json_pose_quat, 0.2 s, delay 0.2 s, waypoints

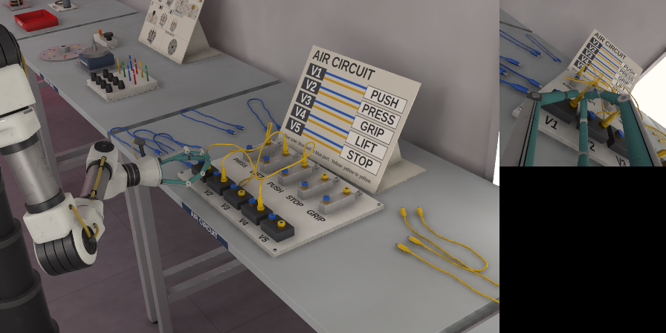R 560 -62 68, 98 -12 -14, -11 -99 10, 10, tips 0 -16 198, 7 6 197, -6 6 198. Base. Camera -322 -1390 902, 54 69 -48, 76 -64 -7
{"arm": {"position": [0.560, -0.062, 0.068], "rotation": [0.073, 0.756, -0.010, 0.650], "gripper": 0.010, "thumb": [0.000, -0.016, 0.198], "index": [0.007, 0.006, 0.197], "middle": [-0.006, 0.006, 0.198]}, "base": [0.000, 0.000, 0.000]}

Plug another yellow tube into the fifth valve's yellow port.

{"arm": {"position": [0.548, -0.060, 0.069], "rotation": [0.075, 0.756, -0.010, 0.650], "gripper": 0.020, "thumb": [0.000, -0.018, 0.199], "index": [0.014, 0.008, 0.199], "middle": [-0.015, 0.009, 0.199]}, "base": [0.000, 0.000, -0.001]}
